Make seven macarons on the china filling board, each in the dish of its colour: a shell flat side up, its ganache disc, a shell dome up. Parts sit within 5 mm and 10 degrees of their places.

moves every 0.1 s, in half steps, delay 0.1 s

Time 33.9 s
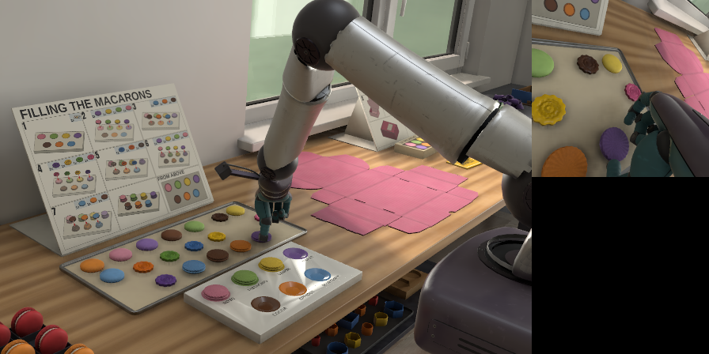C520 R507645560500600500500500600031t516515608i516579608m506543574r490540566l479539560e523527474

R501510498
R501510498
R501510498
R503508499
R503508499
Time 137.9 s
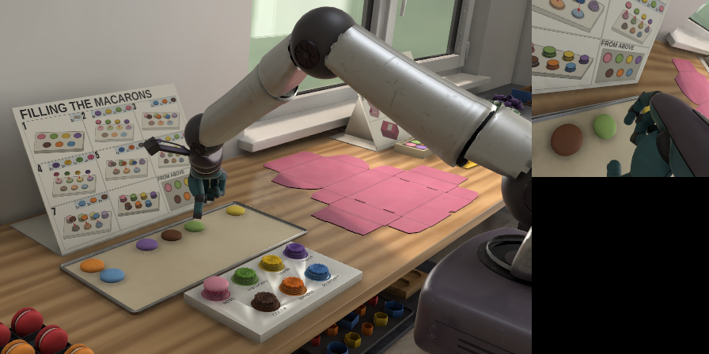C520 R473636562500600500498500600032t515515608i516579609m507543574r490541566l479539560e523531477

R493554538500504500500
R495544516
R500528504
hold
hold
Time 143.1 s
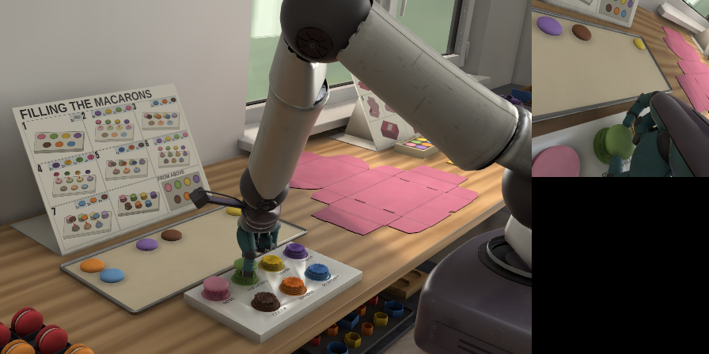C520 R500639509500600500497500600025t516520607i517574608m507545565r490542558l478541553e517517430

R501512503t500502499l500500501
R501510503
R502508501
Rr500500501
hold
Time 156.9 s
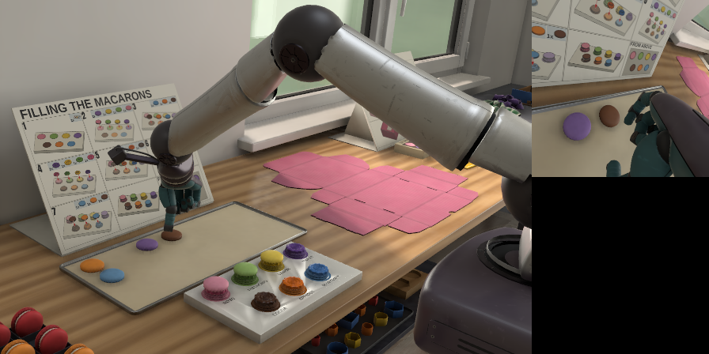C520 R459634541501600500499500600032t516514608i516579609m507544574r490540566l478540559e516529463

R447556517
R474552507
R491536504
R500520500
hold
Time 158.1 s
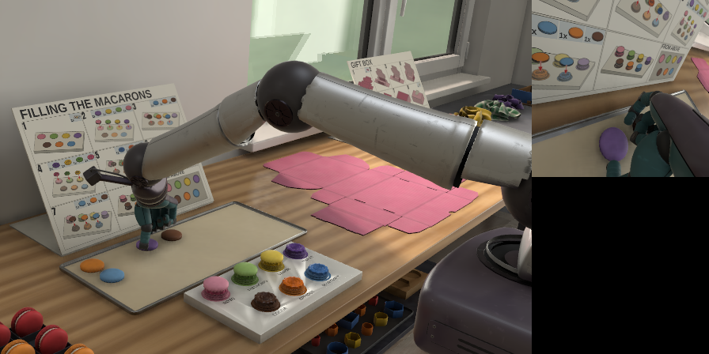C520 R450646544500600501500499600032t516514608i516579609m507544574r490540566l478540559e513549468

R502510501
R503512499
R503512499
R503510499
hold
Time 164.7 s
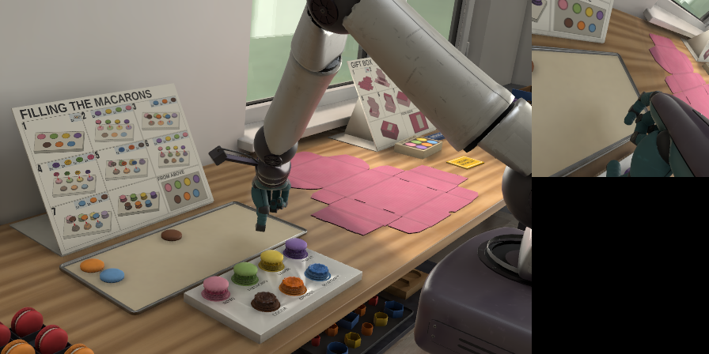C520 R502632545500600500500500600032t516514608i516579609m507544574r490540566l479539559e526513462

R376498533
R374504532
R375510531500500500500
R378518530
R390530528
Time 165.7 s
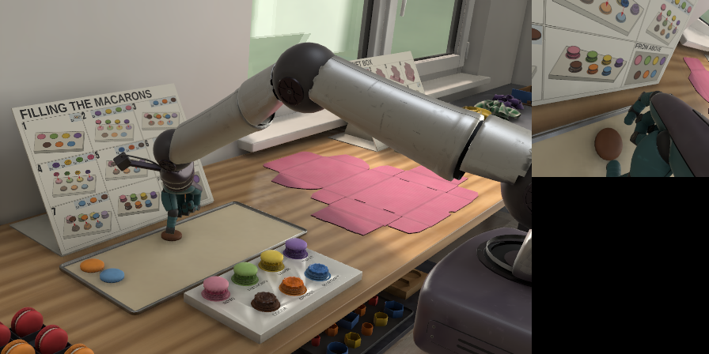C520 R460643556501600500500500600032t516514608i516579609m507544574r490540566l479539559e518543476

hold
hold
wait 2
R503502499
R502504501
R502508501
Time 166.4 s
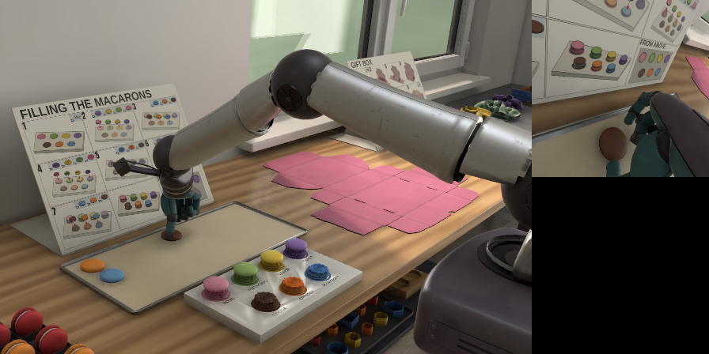C520 R460645556500600500500500600032t516514608i516579609m507544574r490540566l479539559e517546476

R501510503
R502510501
R503510499
R503510499
R503510499
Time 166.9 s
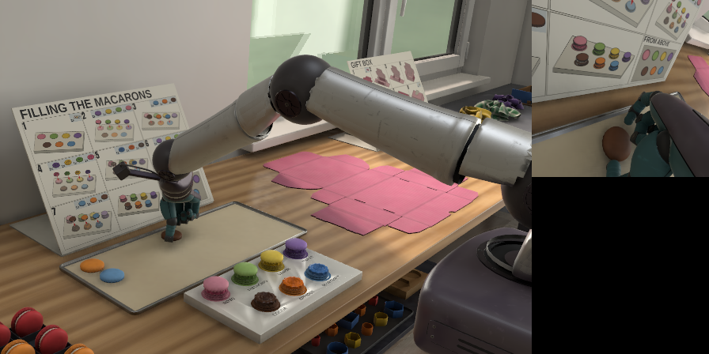C520 R460647556500600500500500600032t516514608i516579609m507544574r490540566l479539559e517548476

R503510499
R503508499
hold
hold
Rt500503499i501496499
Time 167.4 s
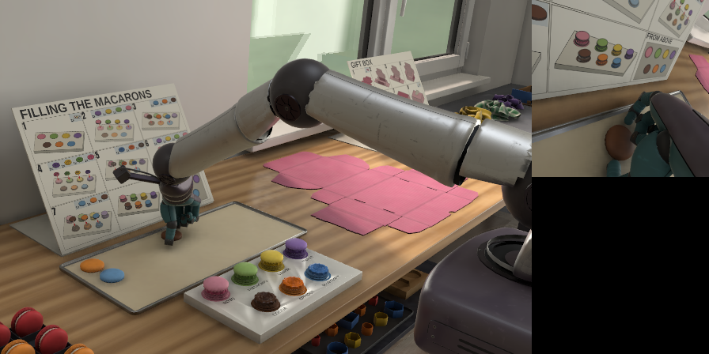C520 R460649556500600500500500600032t516515608i516579608m507544574r490540566l479539559e517549477

Rt501509499i501493500
Rt500503500i500497500m500500499r500500499l500500499
Rt500504499i500496499m500500497r500500497l501500497
Rt500503499
Rm500500497r500500497l501501497
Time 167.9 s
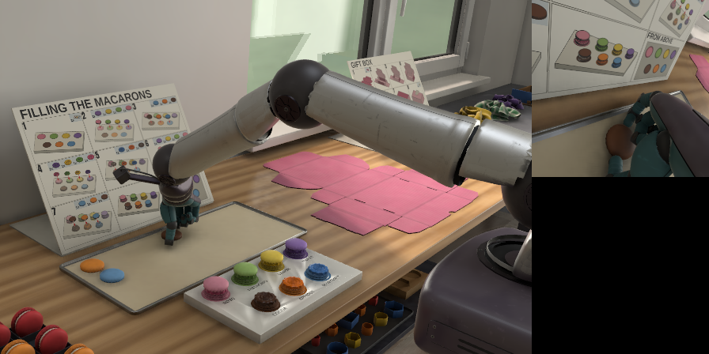C520 R460649556500600500500500600024t516520606i516575607m507544571r490540563l479539557e517550477

Rm500500497r500500497l500500498
Ri500497500m500500497l500500498
Rm500500497r500500497l500501498
R503492499
R504478498m500501498r499501498
R510456487
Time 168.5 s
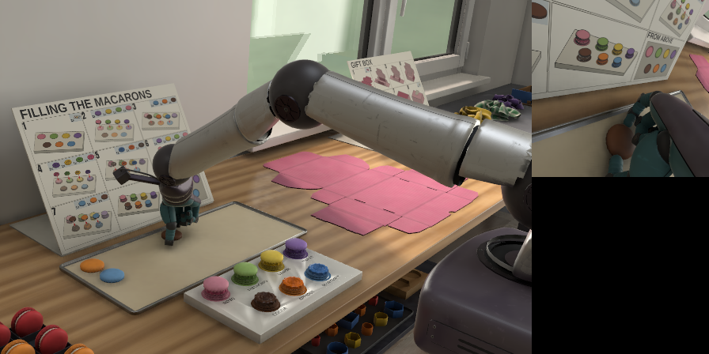C520 R460649556500600500500500600024t516520606i516574607m507544567r491540560l479540554e517549477

R519438474500498500500
R540436447500496500500
R559446424
R575462403500496500500e509394425
R582474395500496500500e509408418
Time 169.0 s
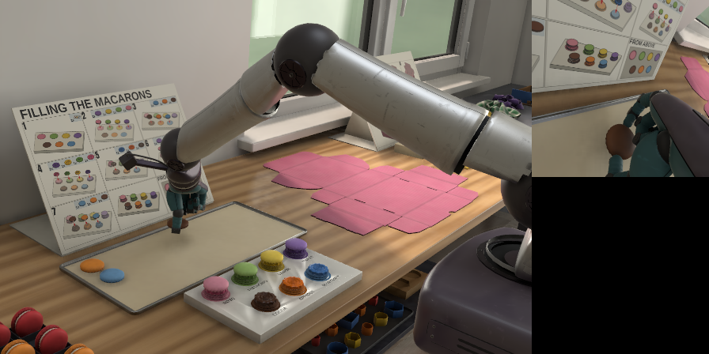C520 R465639549500600500498500600025t516520607i516574608m507545566r490541559l479540553e518534469

R584484392498496499500
R585490390498496499500
R585494390498496499500
R585496390498496499500
R584498392498496499500
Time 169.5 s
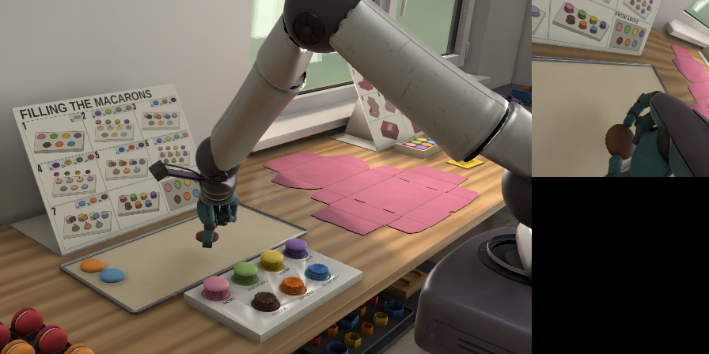C520 R482635526500600500495500600025t516520607i516574608m507545566r490541559l479540553e519517449

R584498392500496500500
R584500392500496500500
R581500393500496500500
R575504403
R566510416498496499500
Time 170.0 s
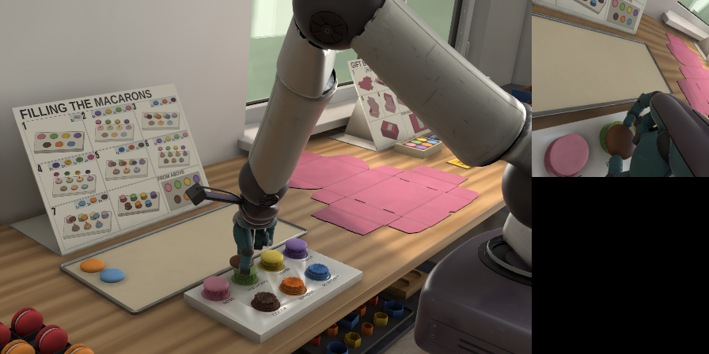C520 R501635500499600500492500600025t516520607i516574608m507545566r490541559l479540553e521513419

R550516442
R532520463
R517516484
R507510493
hold
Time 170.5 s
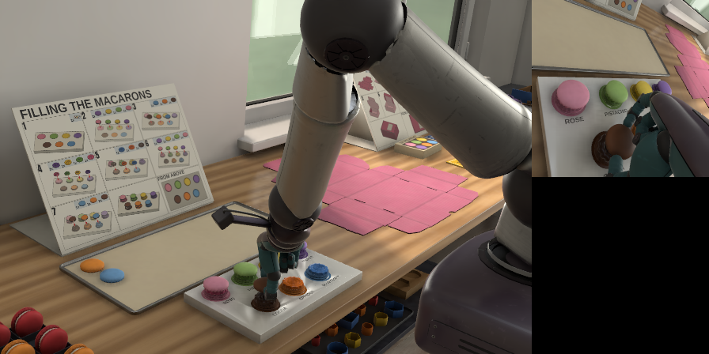C520 R509638490500600500490500600025t516520607i516574608m507545566r490541559l479540553e521516410

R503500499
hold
hold
R502502501r500501499
R503508499
R503512499r500501500
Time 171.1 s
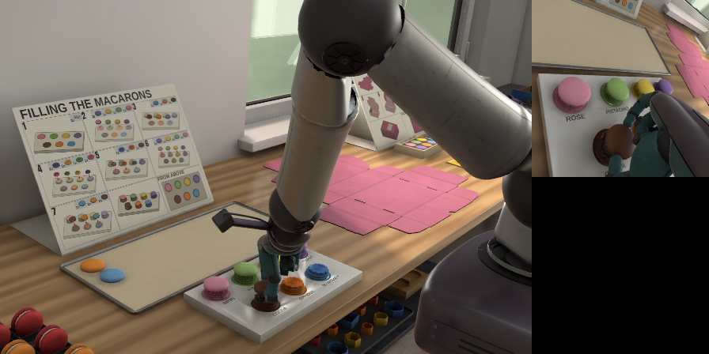C520 R509639490500600499490501600025t516520607i516574608m507545566r490542558l479540553e521517410

R503514499m500499501
R502510501
R502508501r500500501
hold
hold
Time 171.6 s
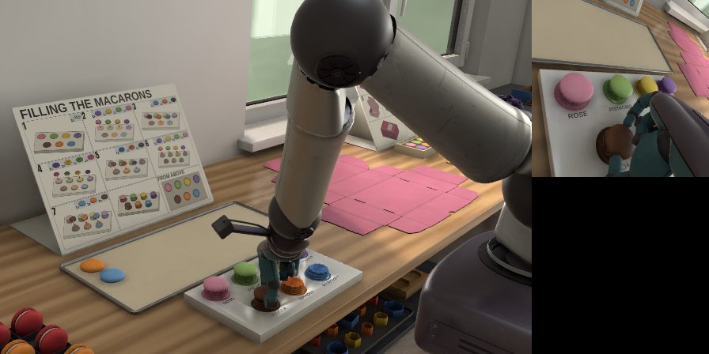C520 R509642490500600499490501600024t516520607i516574608m507544567r490542559l479540554e519520409

hold
Rt500502499l500500501
Rt500501500i500499500l500500501
Rt500499500i500501500l500500499
Rt499497501i500503500l500500499
Rt499496502i499504500
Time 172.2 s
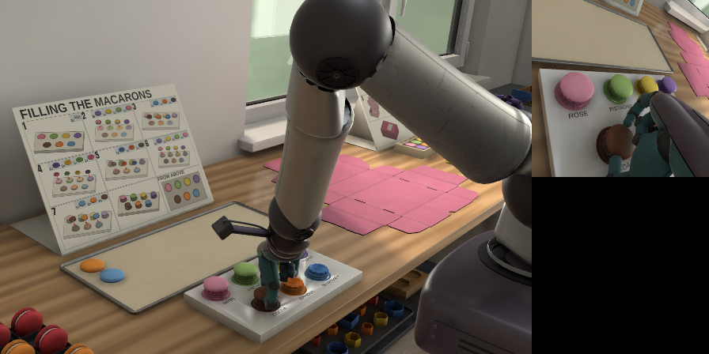C520 R509642490500600500490500600026t516519607i516575608m507544567r490542560l478540554e519520409

hold
Ri499502501m500500503r500500502l501499502
Ri500501501m500500505l501499504
Rt501499499m500500506r500500503
R502488501l500500504
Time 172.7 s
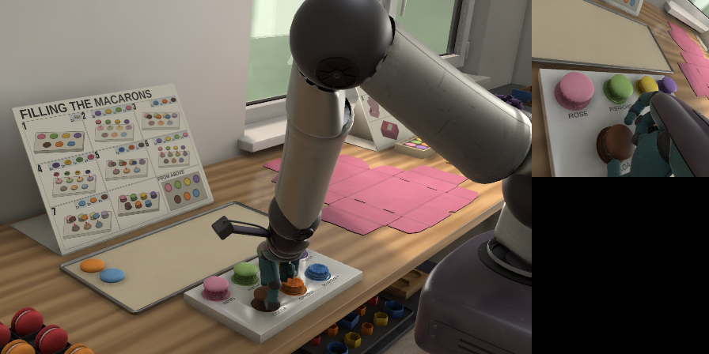C520 R509642490500600500490500600031t515515609i516579609m507544570r490542562l479539556e519520409

R500474500500498500500r500500502l500500502
R484460507m500500501r500500502l500500502
R461454513502496501500
R430458525r500499501
R405468535500496500500r500499501e509466569
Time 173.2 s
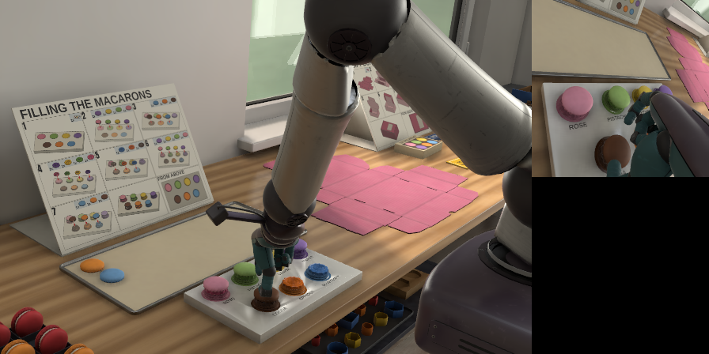C520 R505635491500600500489500599032t516515608i516579609m507544574r490542565l479539559e522514412

R390478540e499480582
R384484543500496500500r500499501e491494582
R382490542
R379492543502496501500
R381496544500496500500
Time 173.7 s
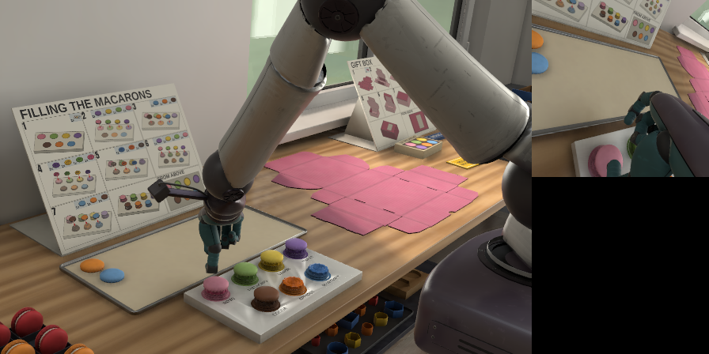C520 R478632500500600500486500599032t516515608i516579609m507544574r490540566l479539560e521512430

R381498544499496502500
R383500545499496502500
R384502543501496503500
R384506543502496501500
R385508541502496501500
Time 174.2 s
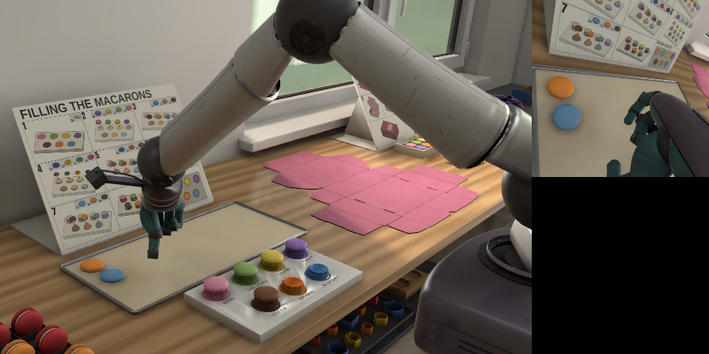C520 R452632510500600500483500599032t516515608i516579609m507544574r490540566l479539560e515523444

R385516541499496502500
R389526542499496502500
R410542536501496503500
R436554526501496503500
R464554513501496503500
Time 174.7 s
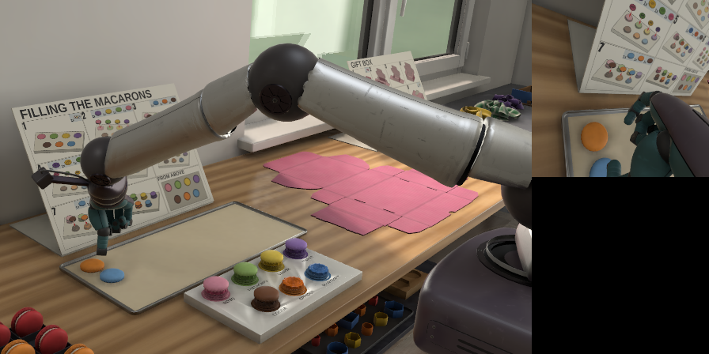C520 R432638517501600500481500598032t516515608i516579609m507544574r490540566l479539560e510541454

R485544505
R497528501
hold
hold
hold
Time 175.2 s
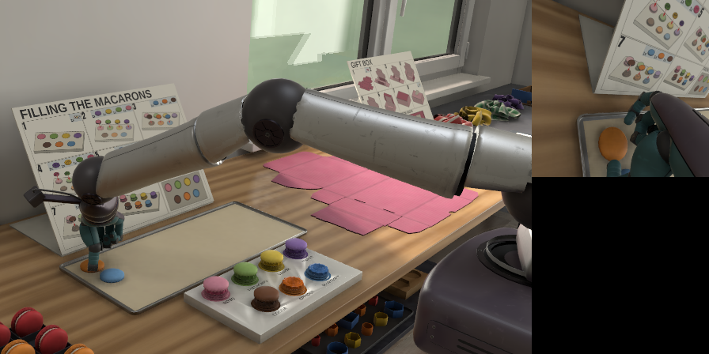C520 R428645518500600500480500598032t516515608i516579609m507544574r490540566l479539560e508553457

hold
R500502500
R500506500
R500510500
R501510498
R503510499
R503510499
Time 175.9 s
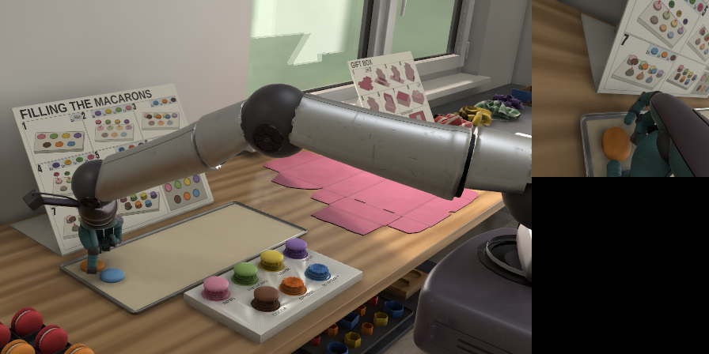C520 R428647518500600500480500598032t516515608i516579609m507544574r490540566l479539560e508555457

R503510499
R503508499
R503506499
hold
hold
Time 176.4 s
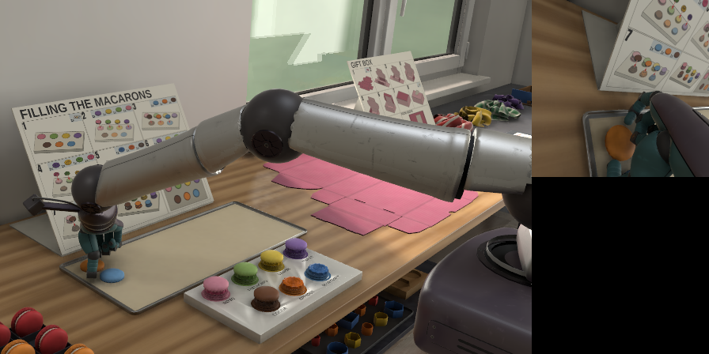C520 R428649518500600500480500598032t516515607i516579608m507544574r490540566l479539560e508557457

Rt500503499i500496499
Rt501509500i501494500
Rt500503500i500497500m500500499r500500499l500500499
Rt500504499i500496499m500500497r500500497l501500497
hold
Rm500500497r500500497l501500497
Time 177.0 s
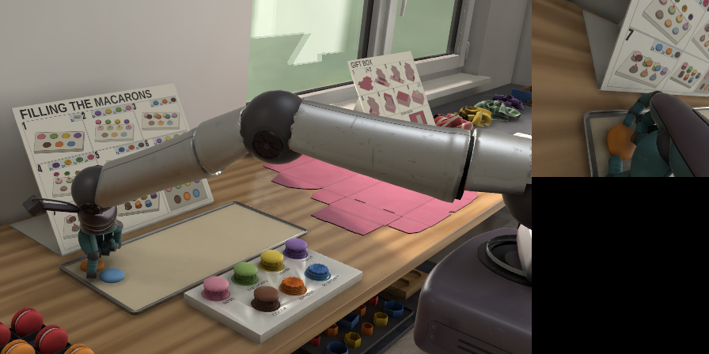C520 R428649518500600500480500598025t516520606i516575607m507544571r490540564l479539557e508557457

Ri500497500m500500497r500500497l500500498
Rm500500497r500500497l500500498
R503498499m500500497l500501498
R503490499
R504476500t501503500m500501498r500501498l500501499
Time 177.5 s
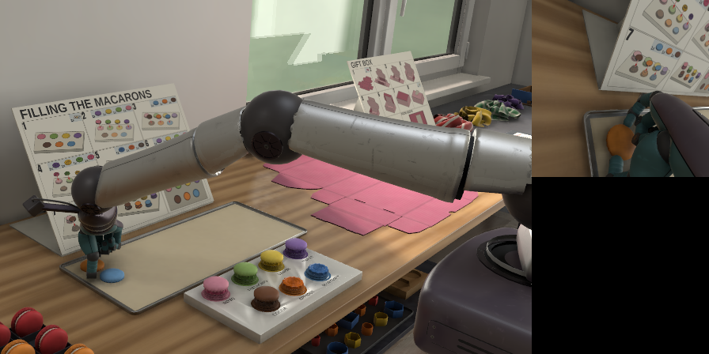C520 R428649518500600500480500598025t516520606i516574607m507544567r490540560l479540554e508557457

R515454498
R531436496
R563432490t500503499i500496499r499501499l500500499
R598442486e526372469
R622458482
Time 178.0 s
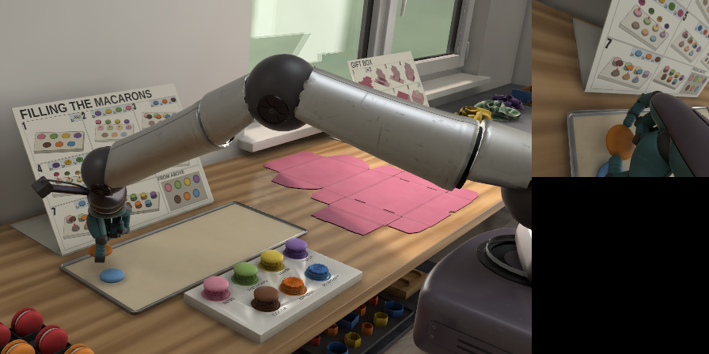C520 R434639517500600500479500598025t517520607i516574608m507545566r490541558l478541553e509544454

R633472479
R638482480
R640488479
R639492481
R639494481
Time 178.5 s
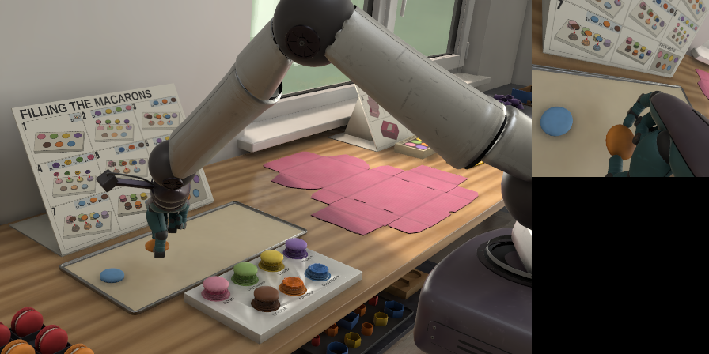C520 R465634513499600500479500598025t516520606i516574608m507545566r490541558l478541553e517518442

R638496480
R639498478
R637500477
R637502477
R638502480
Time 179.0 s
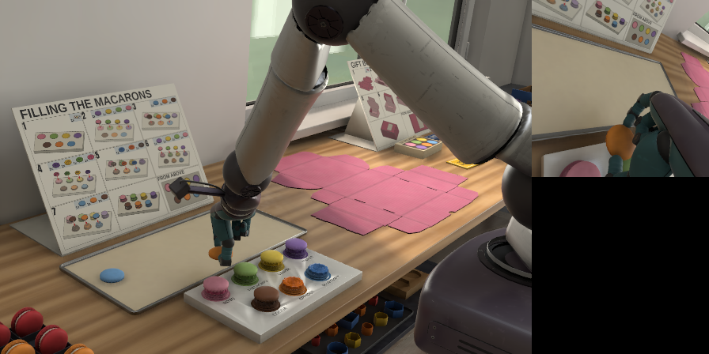C520 R494634508499600500479500598025t516520606i516574608m507545566r490541558l478541553e520512430

R638504480
R627508482e487524457
R611512484e480536464
R579518490
R548524495
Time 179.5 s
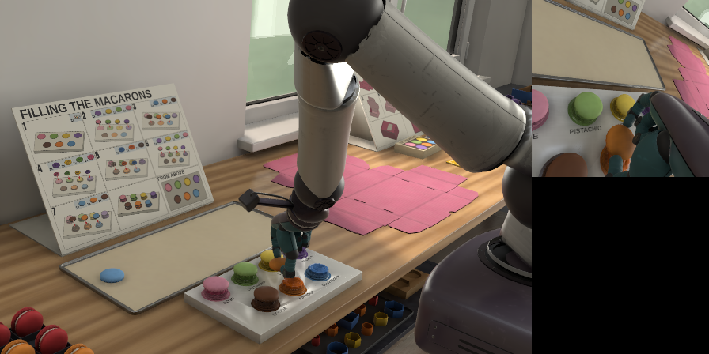C520 R517636504500600500479500598025t516520606i516574608m507545566r490541558l478541553e519516422

R523520498
hold
hold
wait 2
R502504501r500501500
R502508501i500497499
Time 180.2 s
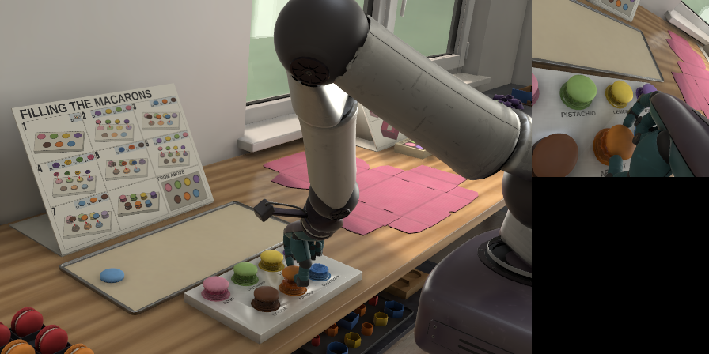C520 R521639504500600500480500598025t516520606i516574608m507545566r490541558l478541553e516522421

R502512501r500500501l501500501
R502512501t500502500m500499501
R502510501
R503508499
hold
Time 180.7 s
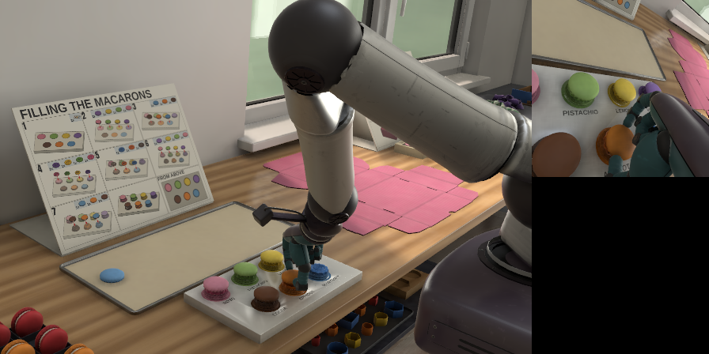C520 R521641504500600500480500598024t516520607i516574608m507544566r490542559l479540554e514525421

R504502500
hold
hold
hold
Ri500498499m500500501r500500501
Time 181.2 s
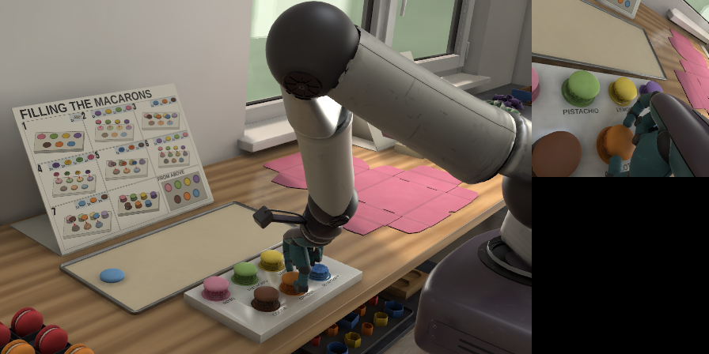C520 R522642504500600500480500598025t516520607i516574607m507544567r490542560l479540554e514525421

Rt500501500i500499500r500500501
Rt500499500i500501500m500500499r500500499
Rt499497500i499503500m500500499r500500499
Rt499495501i499505501
hold
Rt500498501i500502501m500500504r500500502l500500502
Rm500500506l500499504
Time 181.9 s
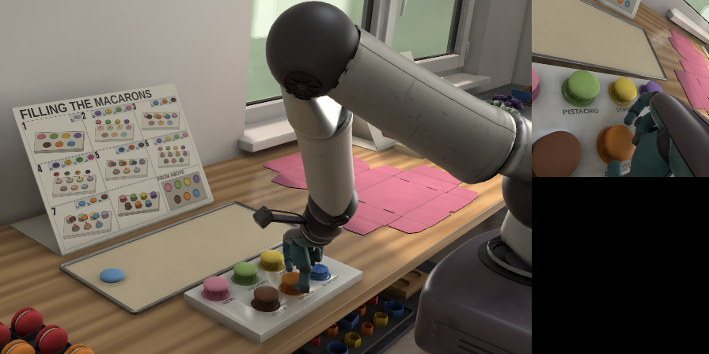C520 R522642504500600500480500598032t515515608i516579609m507544566r490542559l479540554e514525421

Rm500500506
R500488500r500500502l501499503
R497474501m500500502l500500502
R477460502r500500502l500500502
R450456504r500500502
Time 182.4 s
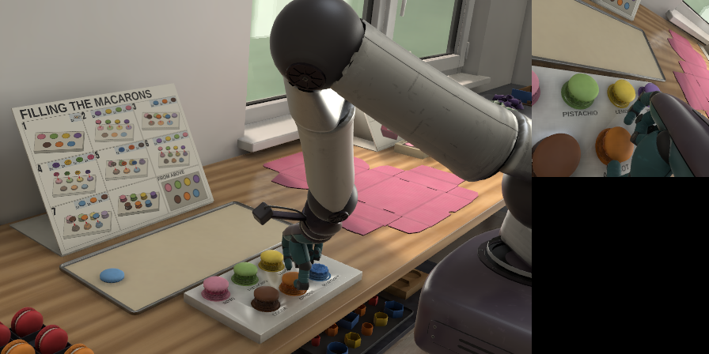C520 R521639504500600500479500598032t516514608i516579609m507543573r490541563l479539558e515523421

R416460507r500500502
R391470508
R374480509r500499501
R367488509r500499501
R364492510
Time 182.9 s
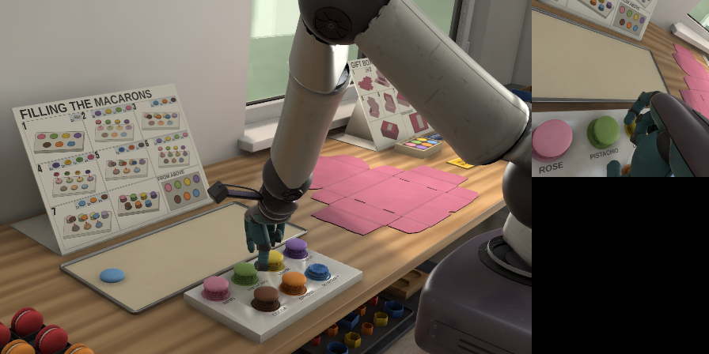C520 R501633505500600500480500598032t516514608i516579609m507543574r490541565l478539560e521511426

R364496510e492508554
R364498510e487520555
R364498510
R366500511
R366504511
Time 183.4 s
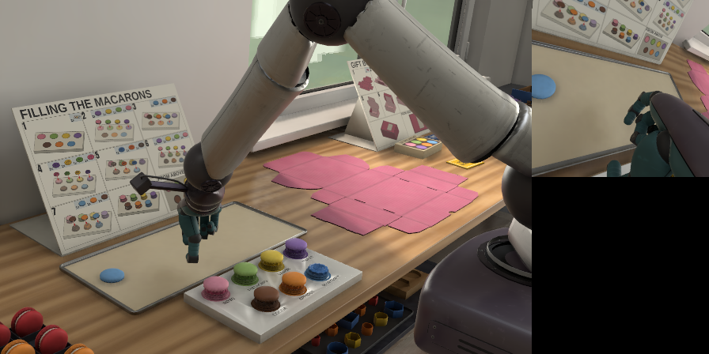C520 R471632508500600500480500598032t516514608i516579609m507543574r490540566l478539560e520513437

R368512512
R369522510
R391538508
R420550507
R455552505
